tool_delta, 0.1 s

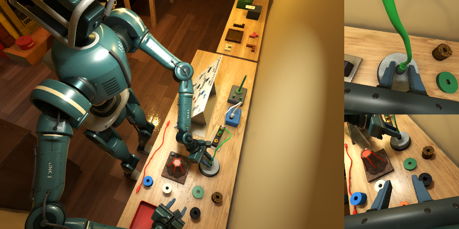R 14 841 87, 42 70 57, 80 0 -59, 44. L 177 929 296, 63 70 -34, -47 0 -88, 28. Base. Camera 996, -1 85 53, 100 1 0

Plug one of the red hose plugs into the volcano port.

R500500500 L500500500 B500500500
